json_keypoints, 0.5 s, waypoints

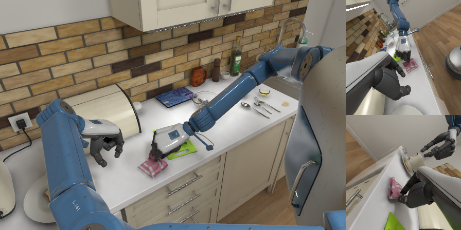R 599 -351 950, 45 -15 -88, 70 67 24, 0, tips 20 56 177, 24 74 179, 9 62 91, -14 59 81, -31 59 73. L 730 -172 1105, 0 0 -100, 51 86 -1, 20, tips 21 -37 177, 22 -96 178, 9 -62 105, -14 -57 94, -30 -55 85. Camera 370 439 1765, 16 -80 -58, -98 -19 -2
{"right": {"points": [545.5, -333.1, 1055.6, 592.3, -358.0, 947.5, 606.3, -344.6, 952.3], "thumb": [19.6, 55.7, 177.3], "index": [23.9, 73.7, 178.6], "middle": [9.1, 62.4, 90.6], "ring": [-13.9, 58.9, 80.5], "little": [-30.8, 58.7, 72.9]}, "left": {"points": [730.7, -171.2, 1225.4, 740.5, -154.5, 1105.3, 720.1, -188.9, 1105.5], "thumb": [21.5, -37.2, 176.6], "index": [21.7, -95.6, 178.2], "middle": [9.1, -61.5, 105.2], "ring": [-14.3, -57.3, 94.1], "little": [-29.9, -55.1, 85.0]}}

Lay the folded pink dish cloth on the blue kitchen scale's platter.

{"right": {"points": [569.0, -309.2, 1100.1, 601.6, -349.0, 991.2, 616.3, -335.4, 992.5], "thumb": [24.5, 90.9, 163.3], "index": [29.6, 39.7, 162.9], "middle": [9.1, 64.6, 87.8], "ring": [-15.0, 62.0, 78.3], "little": [-30.3, 58.7, 72.5]}, "left": {"points": [730.6, -170.8, 1225.6, 740.8, -154.1, 1105.5, 719.8, -188.8, 1105.7], "thumb": [21.0, -36.9, 176.4], "index": [21.3, -96.0, 178.1], "middle": [9.2, -61.5, 105.1], "ring": [-14.3, -57.3, 94.0], "little": [-29.5, -55.6, 84.8]}}
